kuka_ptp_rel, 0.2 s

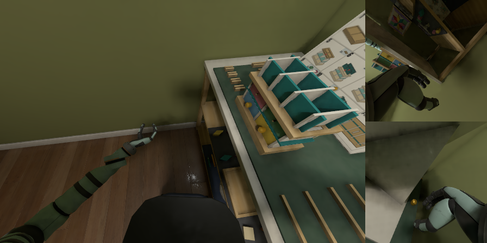R joints -4 76 39 60 122 -64 -32, 438 -744 868, 31 -9 -95, 95 0 31, 35, tips 13 15 104, 18 63 105, 3 63 105. L joints 7 41 -26 106 -2 19 -70, 499 184 704, 100 -5 6, 5 100 0, 36, tips 12 -15 105, 18 -63 105, 3 -63 105. Torso joints 131. Base. Camera 217 2 1220, 52 3 -86, 4 -100 -1

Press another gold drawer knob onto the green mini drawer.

R: PTP_REL {A1 2.55, A2 0.38, A3 -2.30, A4 -1.28, A5 -0.43, A6 0.42, A7 -0.26}
L: GRIP(35.6)
